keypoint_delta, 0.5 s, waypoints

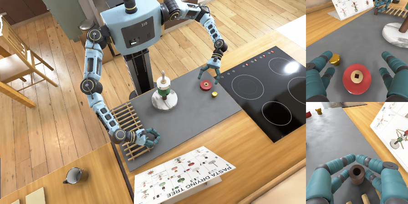R -58 880 243, 86 50 9, 10 0 -99, 0, tips 19 -10 127, 19 5 125, -19 20 130, -19 -21 130. L 275 839 600, -38 50 -78, -90 0 44, 93, tips 19 55 131, 19 -54 131, -19 -54 131, -19 55 131. Base. Camera 939, -8 88 47, 100 9 0

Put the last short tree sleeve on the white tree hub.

R502477502496499526502500482t500491504i500514507m500499501r500503501 L500500500496500502504500498t500500500i500500500m500500500r500500500 B500500500
